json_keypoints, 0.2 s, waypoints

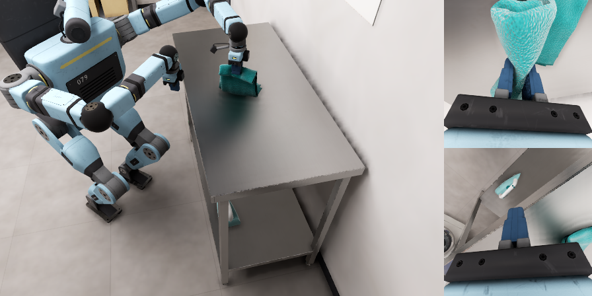R 451 153 994, -3 9 -100, -29 95 10, 0. L 667 323 1063, 0 0 -100, -27 96 0, 17. Camera 1281 -736 1887, -37 57 -73, 84 54 -1
{"right": {"points": [455.3, 142.4, 1113.2, 454.3, 143.7, 992.8, 448.5, 162.8, 994.7]}, "left": {"points": [667.2, 323.7, 1183.3, 662.2, 341.0, 1063.3, 671.9, 305.8, 1063.4]}}

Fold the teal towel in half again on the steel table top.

{"right": {"points": [455.2, 142.6, 1113.0, 454.1, 143.9, 992.6, 448.3, 162.9, 994.5]}, "left": {"points": [660.3, 349.0, 1212.3, 655.9, 362.9, 1092.3, 663.8, 334.8, 1092.3]}}
